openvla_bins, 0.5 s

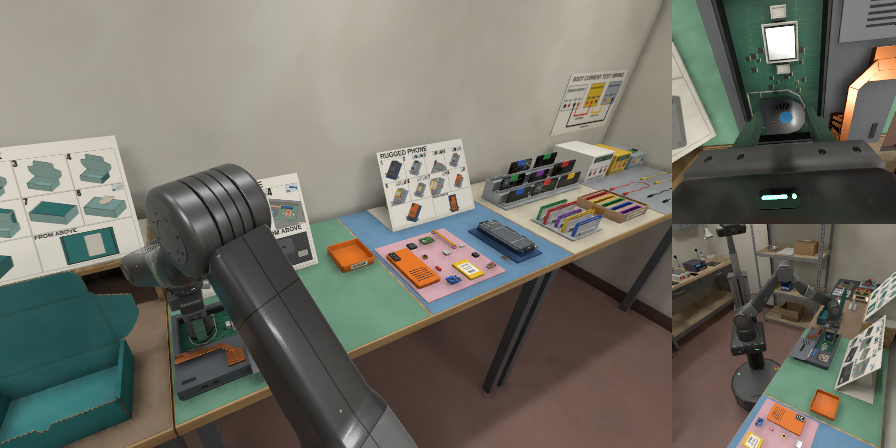R -330 244 779, 0 86 52, 44 46 -77, 61. Base. Camera 659, 0 -85 -52

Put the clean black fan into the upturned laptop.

128 130 130 128 128 128 118 128 128 128
